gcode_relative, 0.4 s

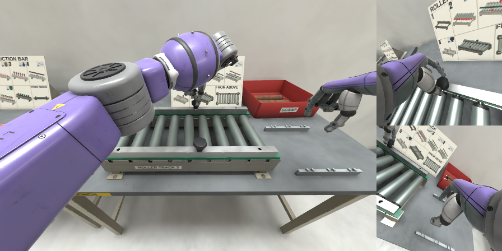R 481 -357 1002, 0 0 -100, 100 0 0, 36, tips 15 12 124, 15 82 126, 7 44 74, -10 41 66. L 684 -31 953, 0 0 -100, -76 -65 0, 15, tips 3 -24 126, 32 -64 126, 7 -44 70, -10 -41 63. Base. Head 0 39. Camera 202 0 1204, 78 0 -63, 0 -100 0

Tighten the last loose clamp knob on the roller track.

T1 G91 G1 X0.0 Y0.0 Z0.0 A0.0 B0.0 C0.0 S36.1
T2 G91 G1 X0.0 Y0.0 Z0.0 A0.0 B0.0 C0.0 S26.2
T2 M100 (thumb) 15.3 10.3 0.3
T2 M100 (index) -15.7 -10.1 0.7
